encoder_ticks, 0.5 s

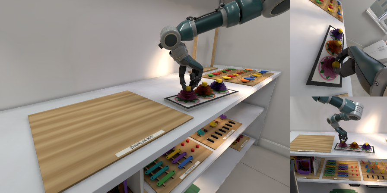R joints 0 66 -28 105 40 -105 153, 306 -456 78, 0 -1 -100, -59 -81 1, 20, tips 15 28 125, 24 64 126, 6 63 126, -10 40 66, -21 39 60. Torso joints 812. Base. Camera 100 158 261, 54 -77 -35, -82 -57 -2
2047,2802,1725,3237,2508,858,3787,20,15,28,125,24,64,126,6,63,126,-10,40,66,-21,39,60,812,0,0,2048

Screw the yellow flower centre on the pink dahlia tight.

2048,2801,1725,3238,2508,858,3787,2,18,60,111,22,46,119,5,47,118,-10,40,60,-20,40,55,812,0,0,2048
